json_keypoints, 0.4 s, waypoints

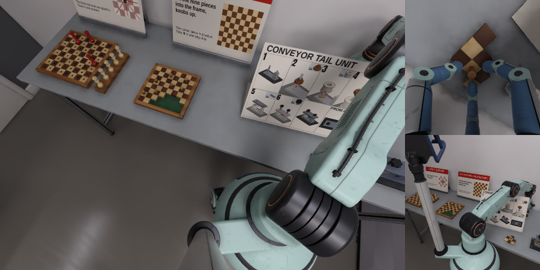R 489 -481 34, -1 0 -100, 18 98 0, 37, tips 0 -26 146, 23 13 147, -23 13 146. Base. Head -5 69. Camera 24 205 695, 36 -3 -93, -9 -100 0
{"arm": {"points": [489.7, -481.4, 153.6, 483.7, -508.9, 33.6, 494.0, -453.2, 33.7], "thumb": [0.0, -26.0, 146.1], "index": [22.7, 13.4, 146.7], "middle": [-23.0, 13.4, 146.4]}, "base": [0.0, 0.0, 0.000], "head": [-0.089, 1.200]}

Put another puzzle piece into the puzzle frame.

{"arm": {"points": [489.1, -481.4, 149.5, 483.3, -508.5, 29.5, 493.4, -453.9, 29.6], "thumb": [0.0, -24.0, 146.1], "index": [20.8, 11.9, 146.6], "middle": [-21.1, 12.4, 146.4]}, "base": [0.2, 0.1, -0.001]}
